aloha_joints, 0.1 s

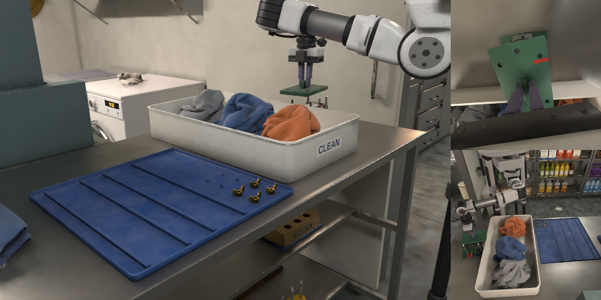R joints 7 104 93 89 77 87 9, 588 -438 169, 0 0 -100, -97 24 0, 14. Torso joints 662. Base. Camera 288 906 403, 39 -86 -33, -91 -41 -3
[0.118, 1.807, 1.632, 1.554, 1.337, 1.517, 0.152, 0.13, 0.662, 0.000, 0.000, 0.000]

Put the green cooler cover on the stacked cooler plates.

[0.187, 1.781, 1.652, 1.517, 1.368, 1.501, 0.217, 0.00, 0.662, 0.000, 0.000, 0.000]
